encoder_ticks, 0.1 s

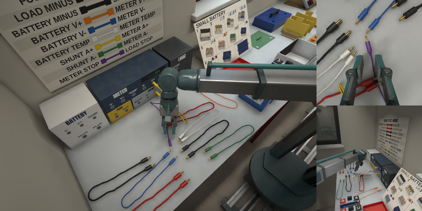R joints 47 88 158 158 22 -90 -98, 630 -506 68, 24 28 -93, 76 -64 0, 23. Torso joints 680. Base. Camera 850 -234 700, -33 -51 -80, -79 61 -6
2587,3046,158,158,2294,1019,937,23,680,0,0,2048

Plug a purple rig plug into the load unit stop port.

2569,3031,166,166,2290,989,828,23,680,0,0,2048
